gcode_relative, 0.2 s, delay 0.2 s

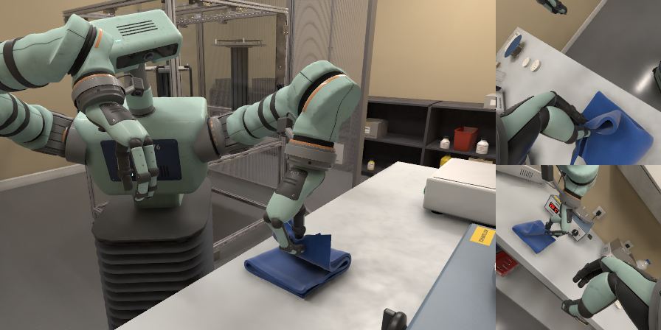R 589 96 1018, 0 0 -100, 76 65 0, 33, tips 13 16 104, 18 62 105, 3 62 105. L 605 311 935, -24 27 -93, -61 71 36, 0, tips 13 -29 105, 19 -42 105, 3 -40 105. Camera 1035 220 1181, -96 6 -29, 6 100 0

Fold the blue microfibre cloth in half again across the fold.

T1 G91 G1 X0.0 Y0.0 Z0.0 A0.0 B0.0 C0.0 S32.9
T2 G91 G1 X0.3 Y-0.5 Z-2.2
